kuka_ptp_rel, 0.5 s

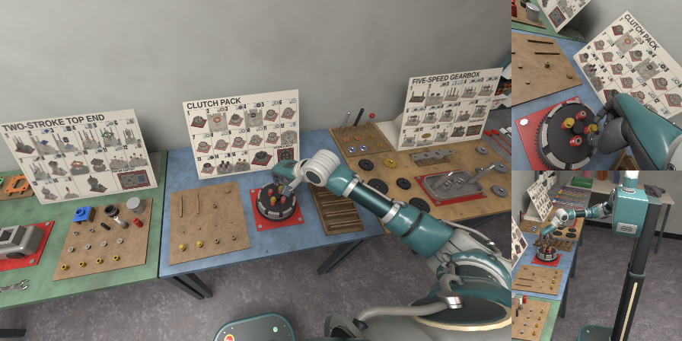R joints 19 50 -37 108 45 -55 10, 502 -179 902, 0 0 -100, 88 48 0, 9, tips 14 30 124, 15 65 125, 6 43 71, -10 41 64, -21 39 59. Torso joints 814. Base. Head -11 53. Camera 125 -19 1527, 59 -11 -80, -19 -98 0

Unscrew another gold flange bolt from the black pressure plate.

PTP_REL {A1 -4.17, A2 -20.09, A3 5.09, A4 2.61, A5 -42.03, A6 -32.93, A7 47.12}
GRIP(9.6)
SET_middle({middle_x 0.2, middle_y -0.3, middle_z 2.1})
SET_ring({ring_x 0.0, ring_y -0.9, ring_z 1.9})
